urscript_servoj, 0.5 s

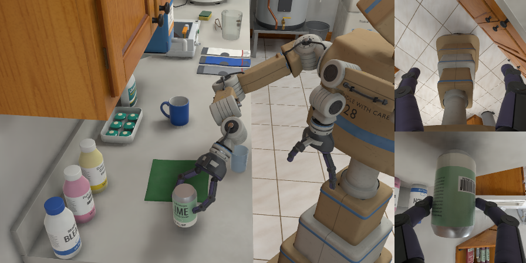R joints 62 30 -57 92 -45 -54 6, 618 -178 1019, 81 13 -57, -16 99 0, 61, tips 0 -48 146, 0 29 147. L joints 113 -16 -90 89 -84 22 -74, 282 -36 1044, 0 0 -100, 0 -100 0, 126, tips 0 75 146, 0 -74 147. Torso joints 539. Camera 1045 391 1777, -51 -63 -59, -78 63 0
servoj([1.0796, 0.5196, -0.9926, 1.6121, -0.7930, -0.9378, 0.1066]) # right
rq_move(132) # right
set_thumb([0.000, -0.048, 0.146]) # right
set_index([0.000, 0.029, 0.147]) # right
servoj([1.9783, -0.2836, -1.5751, 1.5495, -1.4597, 0.3785, -1.2873]) # left
rq_move(0) # left
set_thumb([0.000, 0.075, 0.146]) # left
set_index([0.000, -0.074, 0.147]) # left
set_torso([0.539])

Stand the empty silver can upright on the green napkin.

servoj([1.0281, 0.6802, -0.9004, 1.8154, -0.9428, -0.8977, 0.2200]) # right
rq_move(161) # right
set_thumb([0.000, -0.044, 0.146]) # right
set_index([0.000, 0.022, 0.145]) # right
